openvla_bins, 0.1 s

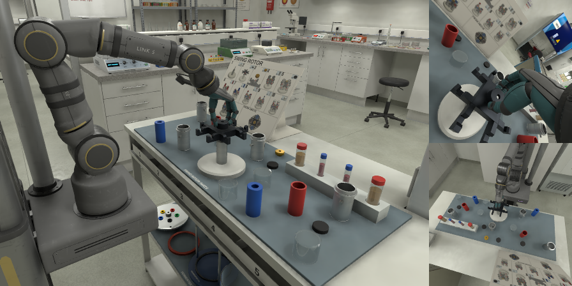R 23 -62 859, 1 92 39, 85 -22 48, 27, tips 14 19 105, 18 58 105, 4 59 105. Base. Camera 462, 1 -91 -42

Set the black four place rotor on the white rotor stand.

128 130 129 128 128 128 40 128 128 128 128 128 128 128 128 128 128 128 128
